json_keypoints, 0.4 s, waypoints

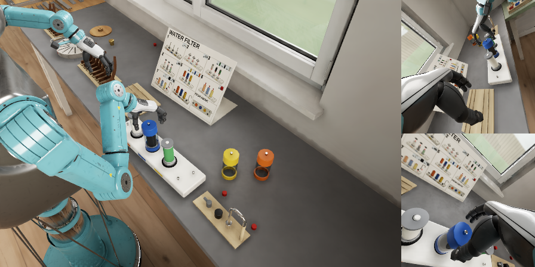R 411 -82 170, 0 1 -100, 95 -32 0, 78, tips 15 0 125, 24 93 125, 7 94 126. L 422 252 234, 0 0 -100, -58 82 0, 62, tips 15 -8 125, 24 -85 126, 6 -85 126. Base. Camera 2 -773 948, 48 49 -73, 71 -70 0
{"right": {"points": [410.9, -83.1, 289.9, 364.4, -66.1, 170.0, 457.7, -97.3, 169.8], "thumb": [14.7, -0.2, 124.5], "index": [24.3, 92.9, 125.5], "middle": [6.9, 93.5, 125.8]}, "left": {"points": [421.3, 252.0, 354.1, 397.9, 286.0, 234.1, 445.6, 218.7, 234.1], "thumb": [14.7, -7.9, 124.7], "index": [24.0, -85.5, 125.6], "middle": [6.3, -85.3, 125.8]}, "base": [0.0, 0.0, 0.000]}

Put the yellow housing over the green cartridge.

{"right": {"points": [427.8, -114.2, 347.6, 380.2, -99.2, 227.8, 474.9, -127.5, 227.4], "thumb": [15.2, -0.8, 124.4], "index": [24.2, 92.2, 125.4], "middle": [6.8, 93.7, 125.8]}, "left": {"points": [421.3, 252.1, 354.0, 398.0, 286.1, 234.1, 445.7, 218.8, 234.0], "thumb": [14.8, -8.0, 124.7], "index": [23.8, -86.1, 125.6], "middle": [6.3, -85.5, 125.8]}, "base": [0.0, -0.1, 0.000]}
